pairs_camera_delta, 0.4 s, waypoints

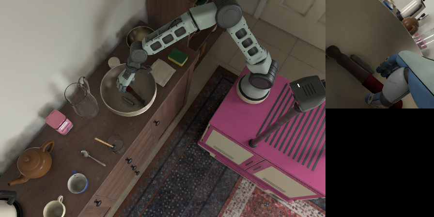R -176 -112 1337, -5 32 94, -63 72 -28, 45, tips 13 10 104, 18 68 105, 3 68 105, -11 68 103, -23 69 92. Camera 1267, 0 -37 -93

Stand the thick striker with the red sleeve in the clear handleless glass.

position x=-5 y=+9 z=+21 rotation rx=+0.7 ry=-0.6 rz=+1.2 grip=+1 thumb thumb_x=+0 thumb_y=+0 thumb_z=+0 index index_x=+0 index_y=+1 index_z=-1 middle middle_x=+0 middle_y=+0 middle_z=+0 ring ring_x=+0 ring_y=+0 ring_z=+0 little little_x=+0 little_y=-1 little_z=+0
